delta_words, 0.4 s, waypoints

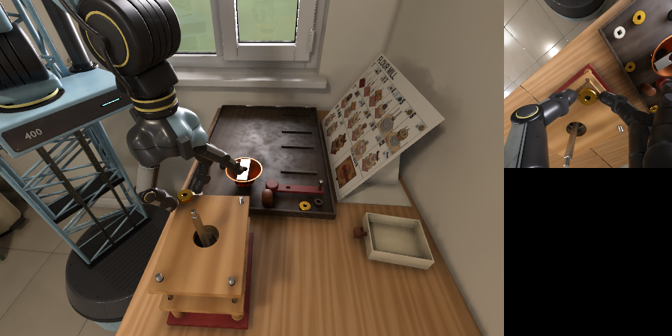R -141 341 321, 0 100 0, 72 0 70, 37, tips 0 -31 176, 30 117 163, 0 29 178, -30 115 165. Camera 1364, -2 66 75, 100 3 0

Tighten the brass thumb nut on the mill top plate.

R down 1 away 1 ccw 44 open 1t500500500i500507494m500499500r500509493
